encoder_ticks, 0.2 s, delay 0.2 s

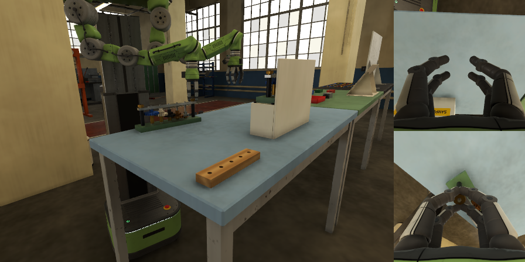R joints -59 12 54 38 132 131 -142, 342 239 981, 0 -1 -100, 90 -45 0, 0, tips 19 -5 147, 18 7 147, -18 5 146, -18 -2 145. L joints 65 -13 82 45 118 151 -22, 263 585 1045, 1 0 -100, -26 97 0, 38, tips 18 27 147, 18 -27 146, -18 -27 147, -18 27 147. Torso joints 809. Base. Camera 1320 -308 1118, -83 48 -27, 51 86 -3
1376,2186,2661,2478,3550,3542,428,0,19,-5,147,18,7,147,-18,5,146,-18,-2,145,2788,1900,2985,2556,3390,3763,1794,38,18,27,147,18,-27,146,-18,-27,147,-18,27,147,809,0,0,2048

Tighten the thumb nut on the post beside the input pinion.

1377,2198,2609,2539,3533,3572,765,0,19,7,141,18,-10,139,-18,-10,138,-18,11,138,2788,1902,2983,2555,3391,3762,1794,38,18,27,147,18,-27,146,-18,-27,147,-18,27,146,809,0,0,2048
